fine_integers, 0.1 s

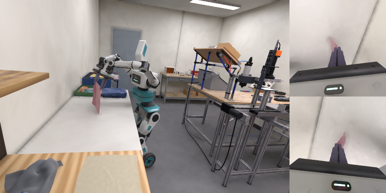R 575 -125 1092, 34 13 -93, -94 3 -34, 3. L 576 117 1090, 34 -14 -93, 94 2 34, 3. Base. Camera 953 1465 1455, -52 -80 -29, -85 52 9
57470,-12520,109192,-19648,19808,-2127,296,57574,11699,109049,19768,19666,2091,308,0,0,0

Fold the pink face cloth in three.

56356,-12698,106204,-19785,20014,-1735,0,56353,11783,106064,19970,19900,1806,41,-21,-1,3
